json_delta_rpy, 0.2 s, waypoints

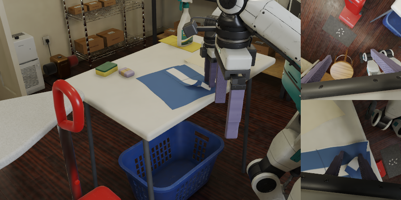R 351 -312 20, 0 1 -100, -21 98 1, 46. L 419 336 282, 0 0 -100, 0 -100 0, 128. Camera 561 944 687, 3 -86 -51, -100 -2 -3

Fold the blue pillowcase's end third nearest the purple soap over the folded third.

{"right": {"position": {"x": -0.6, "y": 0.2, "z": -6.7}}, "left": {"position": {"x": -0.1, "y": 0.0, "z": 0.0}}}
